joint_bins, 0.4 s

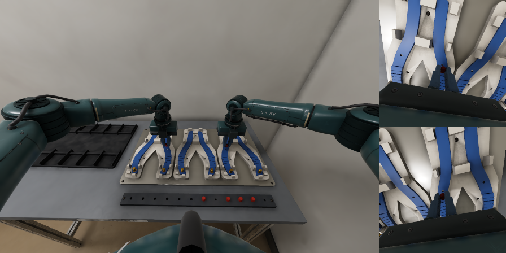R joints 90 32 -101 80 -88 78 -132, 536 -170 927, 0 0 -100, -1 -100 0, 12. L joints 91 23 -104 76 -86 78 -127, 537 116 926, 0 1 -100, 0 -100 -1, 12. Torso joints 422. Base. Camera 116 1 1363, 79 1 -62, 1 -100 0

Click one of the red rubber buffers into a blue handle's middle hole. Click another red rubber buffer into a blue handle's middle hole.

122 126 126 125 125 122 127 1 123 127 125 126 125 122 128 1 128 128 128 128
